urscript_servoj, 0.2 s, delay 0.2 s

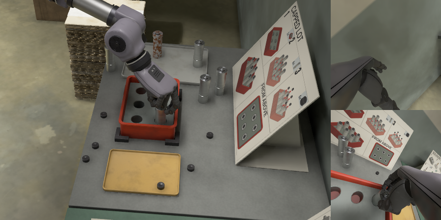R joints -1 25 74 22 -38 6, 451 -486 918, 0 0 -100, 98 -19 0, 28, tips 15 24 125, 22 67 126, 5 67 125, -12 43 55, -28 39 51. L joints 21 19 73 22 -58 -7, 592 425 1035, 0 0 -100, -100 0 0, 96, tips 15 12 123, 26 -105 124, 5 -106 125, -16 -106 122, -40 -102 103. Torso joints 705. Base. Camera 647 -1364 1751, -15 71 -69, 97 24 4
servoj([-0.0143, 0.4419, 1.2927, 0.3916, -0.6641, 0.1054]) # right
rq_move(180) # right
set_thumb([0.015, 0.024, 0.125]) # right
set_index([0.022, 0.067, 0.126]) # right
set_middle([0.005, 0.067, 0.125]) # right
set_ring([-0.012, 0.043, 0.055]) # right
set_little([-0.028, 0.039, 0.051]) # right
servoj([0.3712, 0.3398, 1.2726, 0.3862, -1.0170, -0.1147]) # left
rq_move(0) # left
set_thumb([0.015, 0.012, 0.123]) # left
set_index([0.026, -0.105, 0.124]) # left
set_middle([0.005, -0.106, 0.125]) # left
set_ring([-0.016, -0.106, 0.122]) # left
set_little([-0.040, -0.102, 0.103]) # left
set_torso([0.705])
set_base([0.000, 0.000, 0.0000])

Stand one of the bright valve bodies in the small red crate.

servoj([-0.0222, 0.4308, 1.3654, 0.3349, -0.7243, 0.1690]) # right
rq_move(158) # right
set_thumb([0.016, 0.019, 0.124]) # right
set_index([0.023, 0.074, 0.126]) # right
set_middle([0.005, 0.074, 0.125]) # right
set_ring([-0.012, 0.042, 0.058]) # right
set_little([-0.028, 0.038, 0.052]) # right
servoj([0.3725, 0.3407, 1.2721, 0.3870, -1.0176, -0.1153]) # left
set_base([0.000, 0.000, 0.0001])
